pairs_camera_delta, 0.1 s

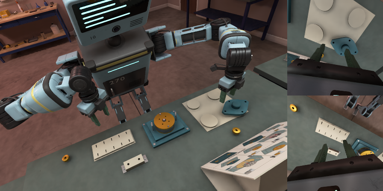R -177 95 663, 16 73 67, 48 -65 59, 50. L 394 4 735, 16 73 67, 82 -48 32, 64. Base. Camera 676, -16 -73 -67

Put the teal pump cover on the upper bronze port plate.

R: position x=+0 y=+0 z=+0 | L: position x=+29 y=-2 z=+5 rotation rx=+1.1 ry=+4.5 rz=+4.2 grip=-2
